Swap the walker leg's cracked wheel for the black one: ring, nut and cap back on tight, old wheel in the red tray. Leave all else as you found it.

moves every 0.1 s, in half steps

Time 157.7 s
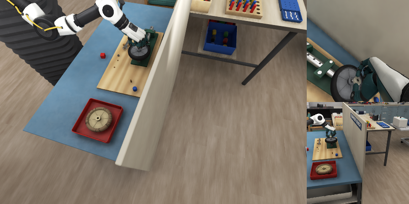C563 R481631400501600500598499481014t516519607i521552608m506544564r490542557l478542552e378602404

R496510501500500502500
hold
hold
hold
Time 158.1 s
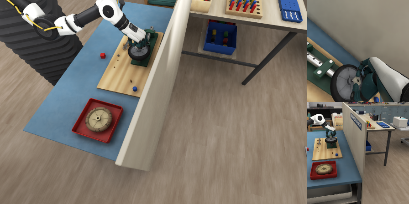C563 R481631400500600500598500481014t516519607i521552607m506544564r490542557l478542552e379602404

R497496504
R497488506
R500488510
R504492513
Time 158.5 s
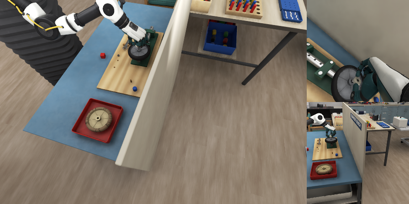C563 R481630401500600500598500481014t516519607i521552609m506544564r490542557l478542552e379602404

R503500509
R499506504
R498508502
R498508500
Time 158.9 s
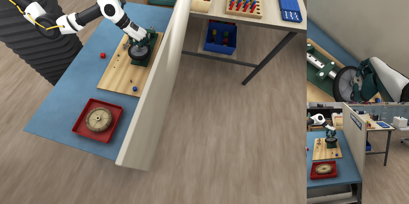C563 R482631402500600500598500481013t516519607i521552608m506544564r490542557l478542552e380602406

hold
hold
hold
Ri499494496
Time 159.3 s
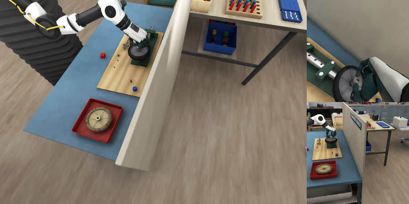C563 R482632402500600500598500481013t516520607i521552609m506544564r490542557l478542552e379602406

R494496501m500500501r500500501
R496502501i500493495l500499501
R496510501t500502500i501492495
R496516501
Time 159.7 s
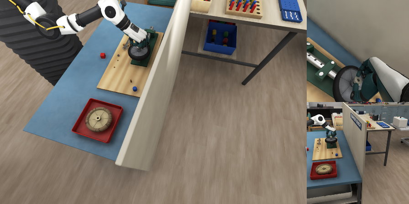C563 R482633402501600500598499481014t517520607i519553608m506544565r490542558l478541553e379602406

R496520501m500500499r500500499l501500499
hold
hold
hold
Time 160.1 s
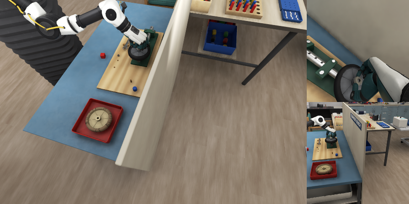C563 R482636402499600500598501481014t517520608i519553609m506544564r490542557l479541552e379602406

R498500502
R496496501t498502499i501494497
R493496503t499501500i500498499
R489496502t500499500i500501500
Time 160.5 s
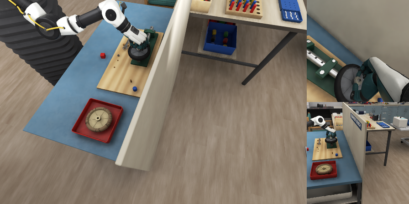C563 R481636402500600500598500480014t517520608i519554609m506544564r490542557l479541552e379603406

R486496502t500496500i500503499
R483496503t499494500i499504499
R487492504t498491506i498519497m500499504r500499504l500499502
R491484503t499497501i498521496m500500506l500499505
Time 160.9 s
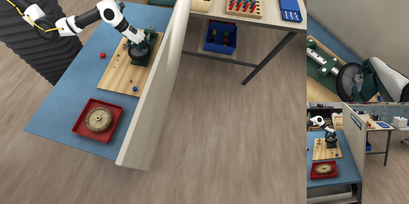C563 R479635402500600500598500481029t516512611i517568608m506543567r490541560l478540553e377604405

R496474501t499503497i498516497m500499507
R498468502t501508495i500503500m500500506r500500502l500499504
R498468502i500497502r500500502
R498472500r500500502l501500502
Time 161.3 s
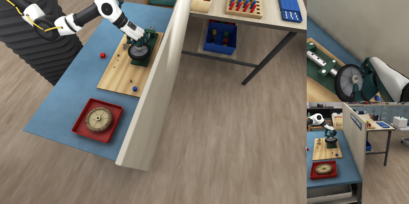C563 R479630402500600500598500481026t516519607i516576608m506543574r490541563l478539558e377603405

R498480500i500498500r500500502l501500502
Ri500499500r500500502
Ri500499500r500500502
hold
R495496503t500504500i500495500
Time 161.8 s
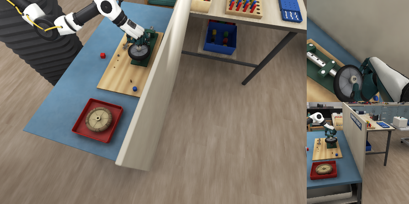C563 R479628402500600500598500481024t517520607i516574608m506543574r490541566l479539560e378602404

R487494504500496500500
R474492508500488500500i500495500
R451494514500476500500i500495500
R428500520500464500500t501502500
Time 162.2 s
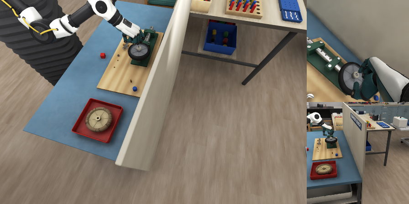C563 R472628404500600500600500493016t517524607i517567608m506543574r490541566l479539560e373604400

R409514525500454500500t500503500i500498500
R400528530500448500500t500504500
R399550532502450500500t500500499i500498499l500500499
R414564530502456500500t501502498i501496498m500500497r500500497l500500498
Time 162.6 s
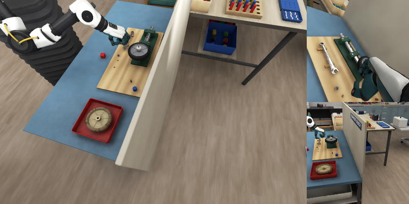C563 R452636410500600500596500528013t517526606i517565607m506543574r490541566l479539559e355606385

R437572522502468502500t500500499i500499500m500500501r500499500l500501500
R463568512500480502500t500503500i500498500m500500499r500500499l500501499
R483552505t500500501i500502501m500500502r500500502l500500501
R491534503502496500500t500500501
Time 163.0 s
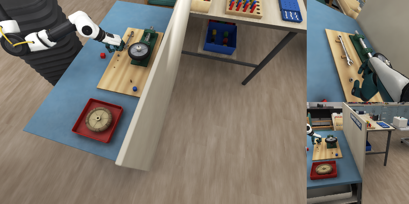C563 R445649413500600500592500540010t517528606i518565607m506543573r490540565l478539559e346608384

R498512502
R498502502500500500500
hold
hold
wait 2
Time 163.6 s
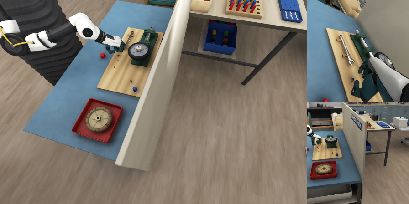C563 R445650413500600500592500540011t517528607i518566608m506543574r490540566l478539560e346608384

R502498502
hold
hold
hold
R500508500
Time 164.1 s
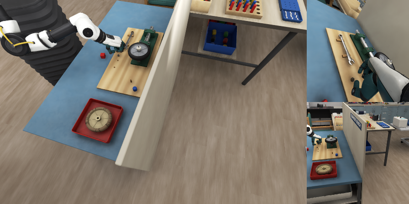C563 R445650413500600500592500540011t517528607i518566608m506543574r490540566l478539560e346608384

R498518500500502500500
R498526500
R498528500
R500522500
